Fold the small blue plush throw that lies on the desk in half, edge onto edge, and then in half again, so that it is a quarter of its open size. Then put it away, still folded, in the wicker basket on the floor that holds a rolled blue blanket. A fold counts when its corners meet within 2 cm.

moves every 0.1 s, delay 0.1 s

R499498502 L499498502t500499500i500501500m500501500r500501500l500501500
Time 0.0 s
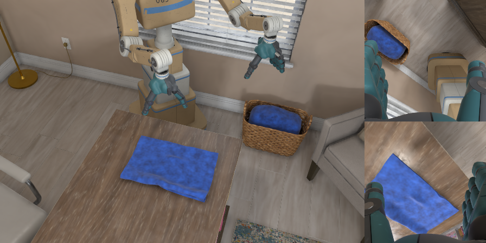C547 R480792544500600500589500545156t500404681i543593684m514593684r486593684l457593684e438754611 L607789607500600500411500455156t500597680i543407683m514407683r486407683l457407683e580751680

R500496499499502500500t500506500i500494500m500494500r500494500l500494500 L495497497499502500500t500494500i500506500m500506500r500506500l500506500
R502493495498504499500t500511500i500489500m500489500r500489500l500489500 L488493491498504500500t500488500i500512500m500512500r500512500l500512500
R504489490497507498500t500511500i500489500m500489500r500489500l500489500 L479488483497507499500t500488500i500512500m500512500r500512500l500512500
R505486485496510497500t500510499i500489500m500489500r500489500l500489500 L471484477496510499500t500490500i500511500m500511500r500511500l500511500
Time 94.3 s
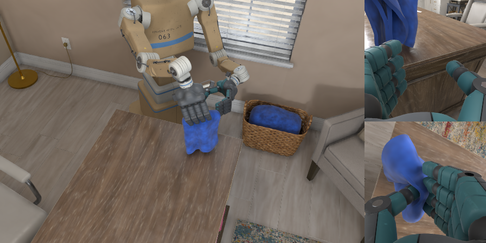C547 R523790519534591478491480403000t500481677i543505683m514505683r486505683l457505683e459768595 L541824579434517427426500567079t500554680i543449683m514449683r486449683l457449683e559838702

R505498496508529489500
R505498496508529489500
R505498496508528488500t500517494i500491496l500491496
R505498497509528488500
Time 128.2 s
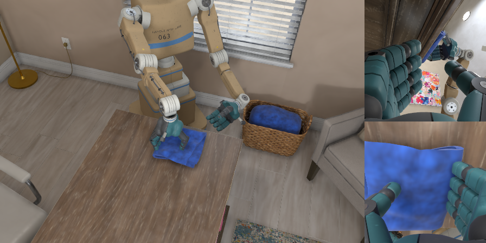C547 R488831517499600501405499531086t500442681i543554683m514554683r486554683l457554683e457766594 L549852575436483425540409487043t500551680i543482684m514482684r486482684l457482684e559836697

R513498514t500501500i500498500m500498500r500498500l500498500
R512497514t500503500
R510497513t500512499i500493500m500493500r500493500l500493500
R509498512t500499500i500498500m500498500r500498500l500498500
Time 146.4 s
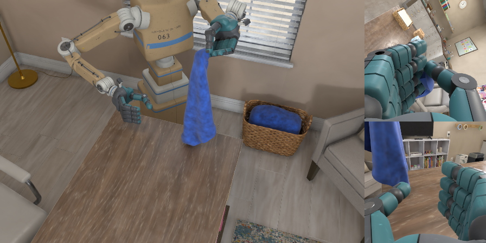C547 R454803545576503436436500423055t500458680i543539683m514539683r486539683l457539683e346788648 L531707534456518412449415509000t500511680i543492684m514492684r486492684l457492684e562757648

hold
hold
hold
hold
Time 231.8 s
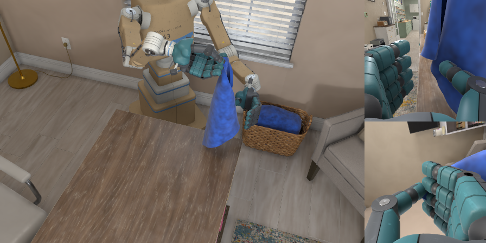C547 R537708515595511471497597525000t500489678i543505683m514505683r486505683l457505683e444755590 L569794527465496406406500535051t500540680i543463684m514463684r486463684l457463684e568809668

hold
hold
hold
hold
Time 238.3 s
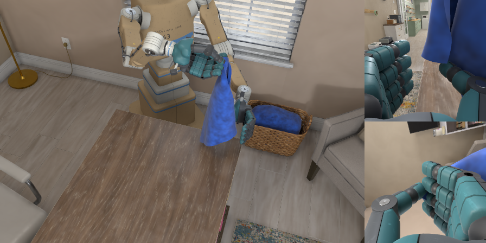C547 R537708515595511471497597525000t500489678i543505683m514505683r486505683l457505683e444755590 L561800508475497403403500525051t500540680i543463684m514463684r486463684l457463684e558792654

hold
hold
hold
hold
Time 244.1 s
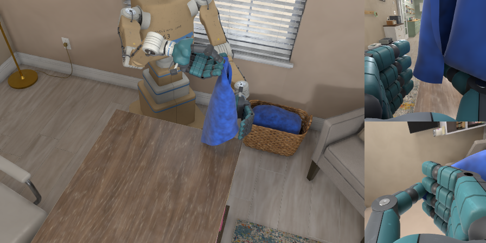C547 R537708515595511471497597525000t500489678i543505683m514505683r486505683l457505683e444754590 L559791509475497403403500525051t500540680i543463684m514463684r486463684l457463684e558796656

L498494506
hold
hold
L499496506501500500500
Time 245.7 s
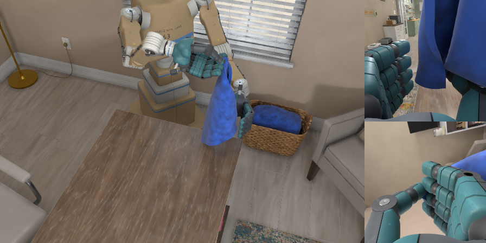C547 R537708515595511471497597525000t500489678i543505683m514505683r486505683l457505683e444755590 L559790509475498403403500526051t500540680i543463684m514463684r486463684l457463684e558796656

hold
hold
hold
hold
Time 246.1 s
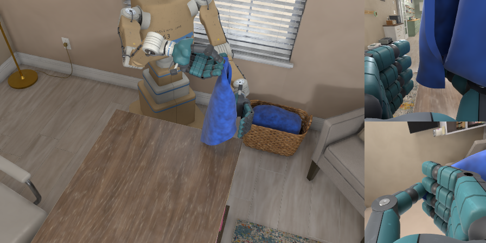C547 R537708515595511471497597525000t500489678i543505683m514505683r486505683l457505683e444755590 L559790509475498403403500526051t500540680i543463684m514463684r486463684l457463684e558796656

hold
hold
L505497506
L510497506
L513496507
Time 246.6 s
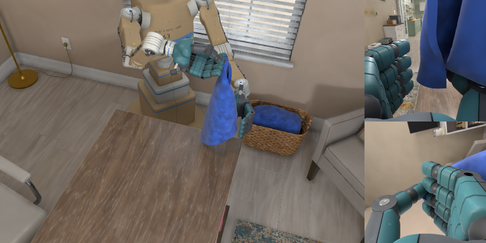C547 R537708515595511471497597525000t500489678i543505683m514505683r486505683l457505683e444755590 L561790509475498403403500525051t500540680i543463684m514463684r486463684l457463684e559795656

L512496507500499500500
L512497507
L511497506
L511497506
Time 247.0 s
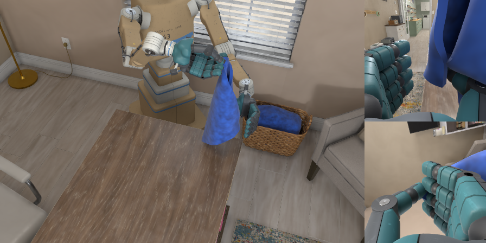C547 R537708515595511471497597525000t500489678i543505683m514505683r486505683l457505683e444755590 L567790510475498403403500525051t500540680i543463684m514463684r486463684l457463684e562793656

L512497507
L512497508
L511496508
L505496507
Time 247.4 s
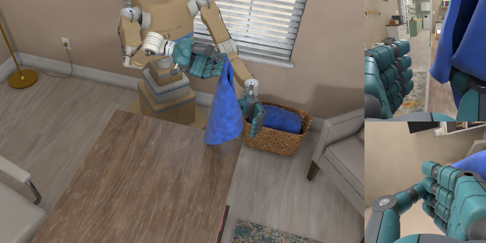C547 R537708515595511471497597525000t500489678i543505683m514505683r486505683l457505683e444755590 L573791510475498403403500525051t500540680i543463684m514463684r486463684l457463684e565789655

L501497507500499500500
hold
hold
hold
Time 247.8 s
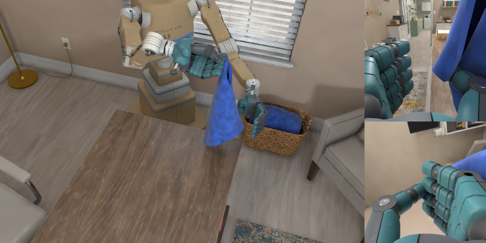C547 R537708515595511471497597525000t500489678i543505683m514505683r486505683l457505683e444755590 L574791510476498403403500524051t500540680i543463684m514463684r486463684l457463684e565788655

hold
hold
L498496508
hold
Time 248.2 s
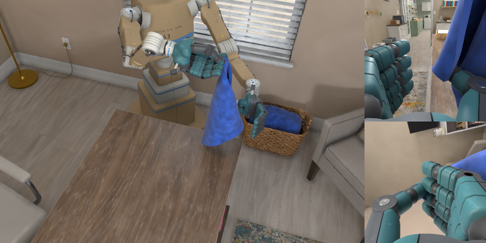C547 R537708515595511471497597525000t500489678i543505683m514505683r486505683l457505683e444755590 L574791510476498403403500524051t500540680i543463684m514463684r486463684l457463684e565789655

hold
hold
hold
hold
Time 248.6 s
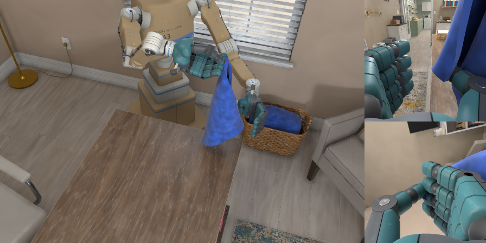C547 R537708515595511471497597525000t500489678i543505683m514505683r486505683l457505683e444755590 L574791510476498403403500524051t500540680i543463684m514463684r486463684l457463684e565789655

hold
hold
hold
hold
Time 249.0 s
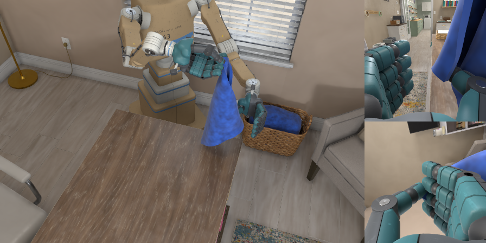C547 R537708515595511471497597525000t500489678i543505683m514505683r486505683l457505683e444755590 L574791510476498403403500524051t500540680i543463684m514463684r486463684l457463684e565789655

hold
hold
hold
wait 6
L498496508t500495500i500505500m500505500r500505500l500505500
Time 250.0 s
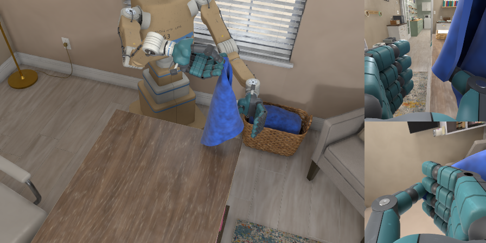C547 R537708515595511471497597525000t500489678i543505683m514505683r486505683l457505683e444755590 L574791510476498403403500524051t500540680i543463684m514463684r486463684l457463684e565789655

L498495508
L498495508t500495500i500505500m500505500r500505500l500505500
L498495508t500495500i500505500m500505500r500505500l500505500
L499495508t500495500i500505500m500505500r500505500l500505500
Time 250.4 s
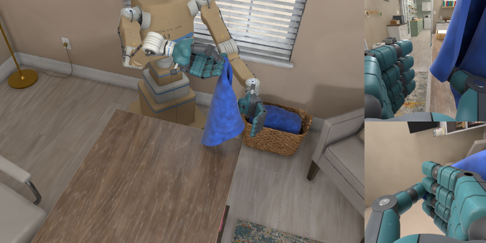C547 R537708515595511471497597525000t500489678i543505683m514505683r486505683l457505683e444755590 L574790511476498403403500524041t500536680i543469684m514469684r486469684l457469684e565790656

L499495508t500495500i500505500m500505500r500505500l500505500
Lt500495500i500505500m500505500r500505500l500505500
L498496507t500495500i500505500m500505500r500505500l500505500
Lt500495500i500505500m500505500r500505500l500505500
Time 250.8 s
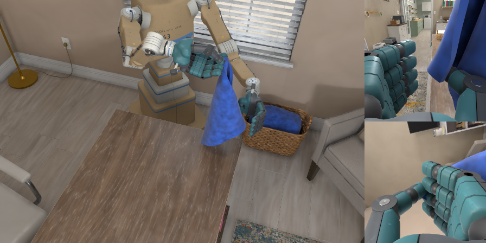C547 R537708515595511471497597525000t500489678i543505683m514505683r486505683l457505683e444755590 L574790511476498403403500524030t500531680i543475683m514475683r486475683l457475683e565791656

Lt500495500i500505500m500505500r500505500l500505500
Lt500495500i500505500m500505500r500505500l500505500
Lt500495500i500505500m500505500r500505500l500505500
Lt500495500i500505500m500505500r500505500l500505500
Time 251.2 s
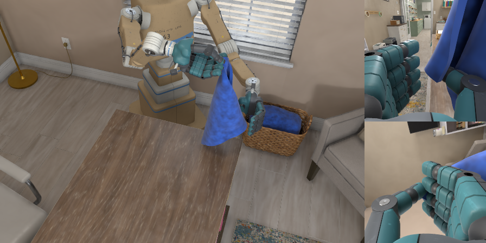C547 R537708515595511471497597525000t500489678i543505683m514505683r486505683l457505683e444755590 L574789511476498403403500524019t500526680i543480683m514480683r486480683l457480683e565791656

Lt500495500i500505500m500505500r500505500l500505500
Lt500495500i500505500m500505500r500505500l500505500
Lt500495500i500505500m500505500r500505500l500505500
Lt500495500i500505500m500505500r500505500l500505500
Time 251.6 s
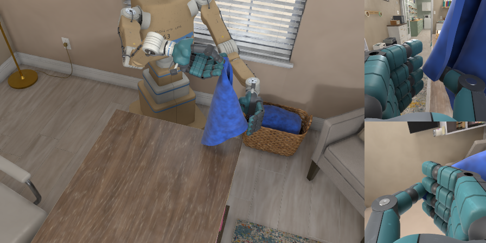C547 R537708515595511471497597525000t500489678i543505683m514505683r486505683l457505683e444755590 L574789511476498403403500524009t500521680i543486683m514486683r486486683l457486683e565791656

Lt500495500i500505500m500505500r500505500l500505500
Lt500495500i500505500m500505500r500505500l500505500
Lt500495500i500505500m500505500r500505500l500505500
Lt500495500i500505500m500505500r500505500l500505500
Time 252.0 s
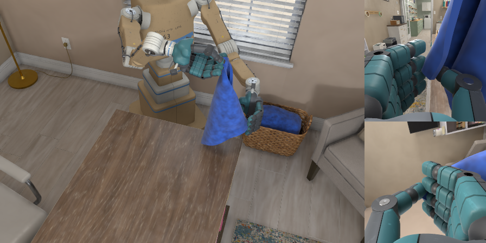C547 R537708515595511471497597525000t500489678i543505683m514505683r486505683l457505683e444755590 L574789511476498403403500524000t500517680i543492684m514492684r486492684l457492684e565791656

Lt500495500i500505500m500505500r500505500l500505500
Lt500499500i500501500m500501500r500501500l500501500
Lt500489496i500505498m500505498r500505498l500505498
Lt500479491i500509496m500509496r500509496l500509496
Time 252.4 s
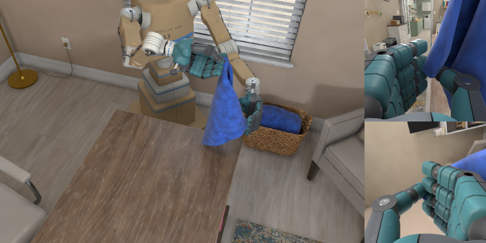C547 R537708515595511471497597525000t500489678i543505683m514505683r486505683l457505683e444755590 L574789511476498403403500524000t500516681i543493684m514493684r486493684l457493684e565791656

Lt500473486i500512494m500512494r500512494l500512494
hold
hold
hold
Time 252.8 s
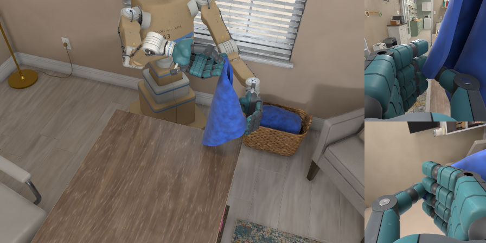C547 R537708515595511471497597525000t500489678i543505683m514505683r486505683l457505683e444755590 L574789511476498403403500524000t500514680i543495683m514495683r486495683l457495683e565791656

hold
hold
hold
hold
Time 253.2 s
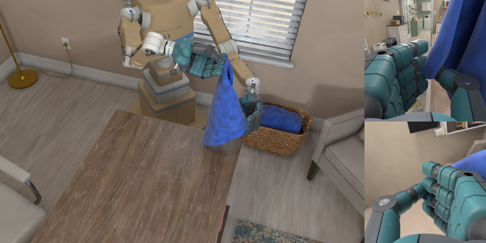C547 R537708515595511471497597525000t500489678i543505683m514505683r486505683l457505683e444755590 L574789511476498403403500524000t500514680i543495683m514495683r486495683l457495683e565791656

hold
hold
hold
hold
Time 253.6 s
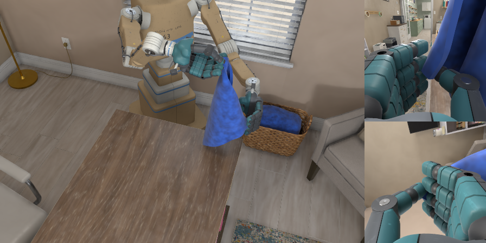C547 R537708515595511471497597525000t500489678i543505683m514505683r486505683l457505683e444755590 L574789511476498403403500524000t500514680i543495683m514495683r486495683l457495683e565791656

hold
hold
hold
hold
hold
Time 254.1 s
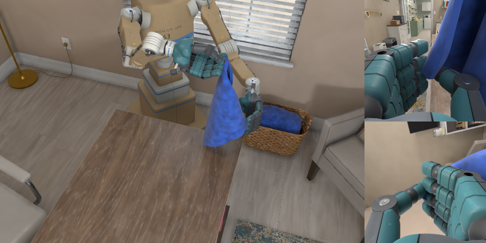C547 R537708515595511471497597525000t500489678i543505683m514505683r486505683l457505683e444755590 L574789511476498403403500524000t500514680i543495683m514495683r486495683l457495683e565791656

hold
hold
R496498504497500503500 L498494507500500498500
R491498506494500507500 L497490507499499496500
R487496508492500511500 L497486507499498494500
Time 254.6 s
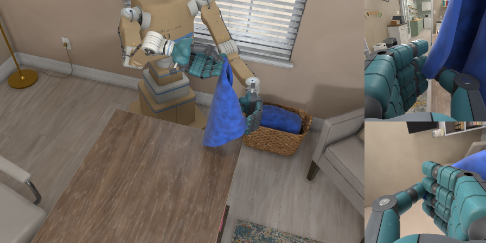C547 R535708516594514470492598520000t500489678i543505683m514505683r486505683l457505683e443754590 L574788511477498403403503523000t500514680i543495683m514495683r486495683l457495683e565792657

R485497509491500513500 L497485506499498493500
R484497509490500514500 L498484506499499492500
R484498508490500514500 L498484506499499491500
R484498509490500514500 L498483506499498491500
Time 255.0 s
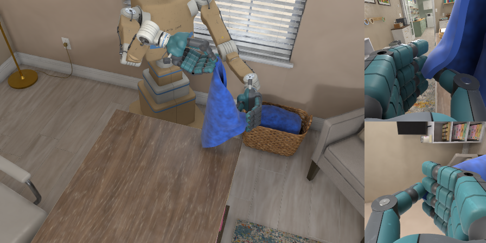C547 R528708519590528467472596506000t500489678i543505683m514505683r486505683l457505683e441749590 L574783512479499402403516521000t500514680i543495683m514495683r486495683l457495683e566793657

R484498510490500515500 L498484506498498492500
R484497509489500515500 L497484506498498492500
R484497509489500514500 L498484506499498492500
R484498509490500514500 L498484505499498492500
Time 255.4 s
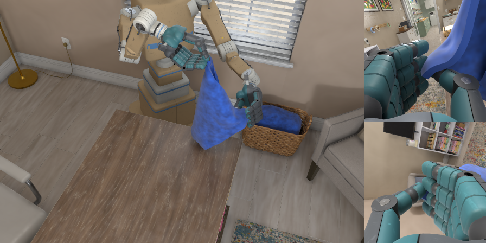C547 R521708522582541461452587491000t500489678i543505683m514505683r486505683l457505683e440746590 L573777512482500402406528517000t500514680i543495683m514495683r486495683l457495683e565794657

R484498509490500514500 L498484505498498492500
R485499509489499514500 L497484505498499491500
R486500509488498513500 L498485505499499491500
R486501509487497512500 L498484505499498492500
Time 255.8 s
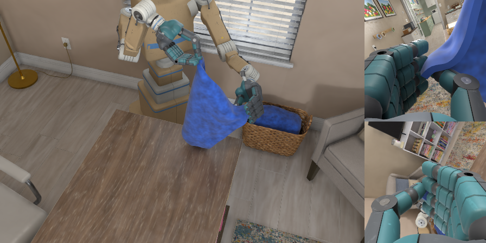C547 R514709525573550454436573477000t500489678i543505683m514505683r486505683l457505683e439745590 L573771513484500401410541514000t500514680i543495683m514495683r486495683l457495683e565793657

R486503509486496511500 L498485506499498492500
R487504509486495509500 L497485506500499492500
R488504509486494508500 L498486505500499491500
R488504508486493508500 L498485505499499491500
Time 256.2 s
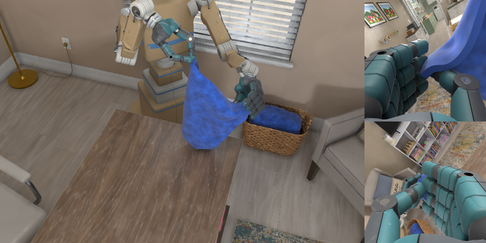C547 R508711528569550448428556458000t500489678i543505683m514505683r486505683l457505683e434750589 L572766514487501401416552512000t500514680i543495683m514495683r486495683l457495683e565793657

R488504508486493508500 L498487506499499492500
R488504509485493508500 L498486506500499492500
R489504509485493508500 L498486506500499492500
R488504508486493507500 L498485505499499492500t500476488
